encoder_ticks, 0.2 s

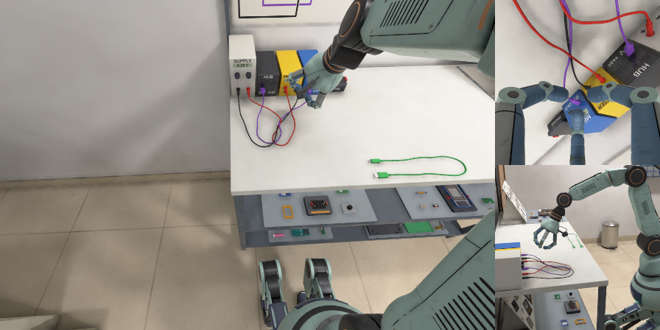R joints 4 2 100 14 37 -26, 560 3 87, 49 11 -86, 84 20 51, 27, tips 0 -21 134, 19 11 133, -19 11 133. Torso joints 79. Base. Camera 74 205 451, 55 -4 -84, -7 -100 0
2088,2069,3182,2212,2467,1756,27,0,-21,134,19,11,133,-19,11,133,79,0,0,2048

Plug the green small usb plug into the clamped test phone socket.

2154,2055,3189,2320,2539,1536,28,0,-22,133,19,11,133,-19,11,133,79,0,0,2048
